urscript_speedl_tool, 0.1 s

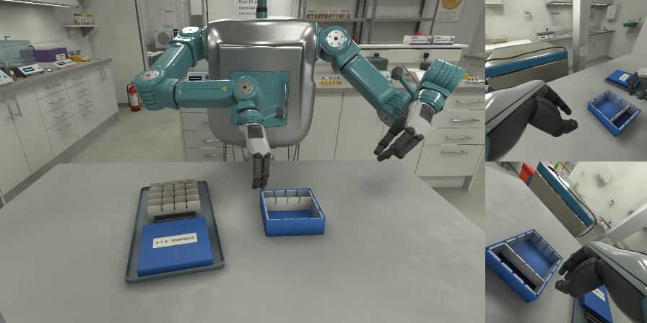R 38 345 626, -1 100 -8, 12 -8 -99, 11, tips 15 34 124, 22 60 125, 4 59 125. L 316 268 617, -57 81 15, 15 -7 99, 5, tips 15 -32 125, 16 -61 126, 6 -43 75. Base. Camera 438, 0 42 91, 100 0 0

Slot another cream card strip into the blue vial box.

speedl(in_tool([-0.219, -0.016, 0.002, -0.01, -0.03, -0.15]), a=5) # right
rq_move(227) # right
set_thumb([0.000, 0.000, 0.000]) # right
set_index([0.000, 0.000, 0.000]) # right
set_middle([0.000, 0.000, 0.000]) # right
speedl(in_tool([0.000, 0.000, 0.000, 0.00, 0.00, 0.00]), a=5) # left
rq_move(240) # left
set_thumb([0.000, 0.000, 0.000]) # left
set_index([0.000, 0.000, 0.000]) # left
set_middle([0.000, 0.000, 0.000]) # left
set_base([0.000, 0.000, 0.00])
